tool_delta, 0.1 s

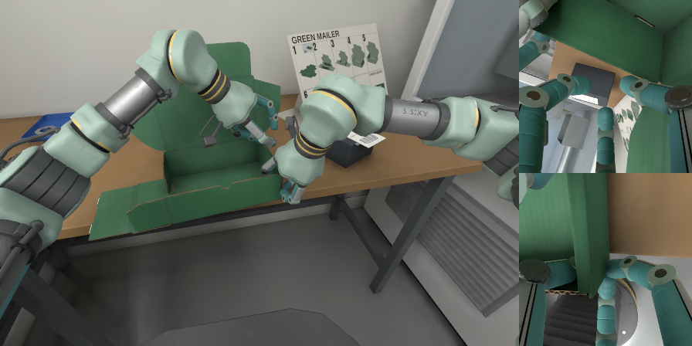R 50 370 404, -24 93 28, 92 31 -25, 6, tips 0 -17 143, 6 4 142, -7 6 140. L 18 282 491, 62 75 24, -78 53 34, 34, tips 0 25 147, 21 -12 146, -22 -12 147. Base. Camera 402, 0 63 78, 100 0 0

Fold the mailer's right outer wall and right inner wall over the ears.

R500500500500500500494t501515491i485485485m507495496 L493491512500498500501t500500501i501500501m500500500 B500500500
